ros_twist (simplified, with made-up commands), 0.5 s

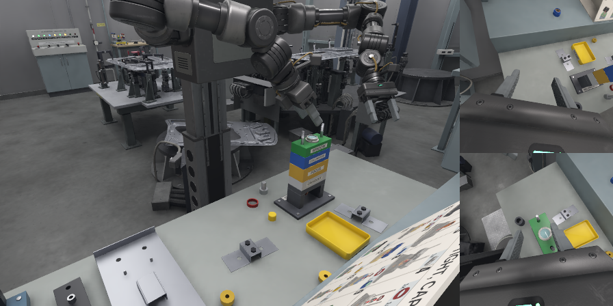R 516 -74 274, 18 59 -79, 96 -29 0, 56. L 582 235 218, 62 -36 -70, -50 -86 0, 66. Base. Camera 953 -681 528, -71 54 -45, 61 79 -2

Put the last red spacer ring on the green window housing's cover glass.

right_twist: {linear: {x: -0.139, y: -0.098, z: -0.030}, angular: {x: 0.00, y: -0.01, z: 0.10}}
right_gripper: {position: 0.056}
left_twist: {linear: {x: 0.000, y: 0.000, z: 0.000}, angular: {x: 0.00, y: 0.00, z: 0.00}}
left_gripper: {position: 0.066}
cmd_vel: {linear: {x: 0.000, y: 0.000}, angular: {z: 0.000}}
